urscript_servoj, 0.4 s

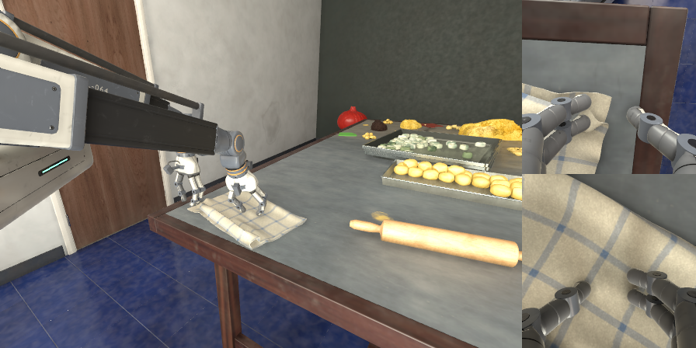R joints -55 72 266 -2 -51 81, 482 434 20, 23 28 -93, 89 -44 9, 36, tips 0 -27 145, 12 26 146, -12 26 146. L joints 55 67 54 -1 -71 -100, 288 518 33, -5 -5 -100, -71 71 0, 36, tips 0 27 146, 12 -26 147, -12 -26 146. Torso joints 710. Camera 408 -323 404, 13 93 -34, 99 -15 -3
servoj([-0.9596, 1.2564, 0.266, -0.0381, -0.8827, 1.4189]) # right
rq_move(182) # right
set_thumb([0.000, -0.027, 0.145]) # right
set_index([0.012, 0.026, 0.146]) # right
set_middle([-0.012, 0.026, 0.146]) # right
servoj([0.9633, 1.1761, 0.054, -0.0123, -1.2404, -1.7472]) # left
rq_move(183) # left
set_thumb([0.000, 0.027, 0.146]) # left
set_index([0.012, -0.026, 0.147]) # left
set_middle([-0.012, -0.026, 0.146]) # left
set_torso([0.710])

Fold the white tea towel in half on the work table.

servoj([-0.9615, 1.2526, 0.267, -0.0448, -0.8816, 1.4223]) # right
rq_move(174) # right
set_thumb([0.000, -0.031, 0.146]) # right
set_index([0.012, 0.025, 0.147]) # right
set_middle([-0.012, 0.026, 0.147]) # right
servoj([0.9603, 1.1481, 0.062, -0.0148, -1.2328, -1.7432]) # left
set_thumb([0.000, 0.026, 0.146]) # left
set_index([0.012, -0.025, 0.146]) # left
set_middle([-0.012, -0.027, 0.147]) # left
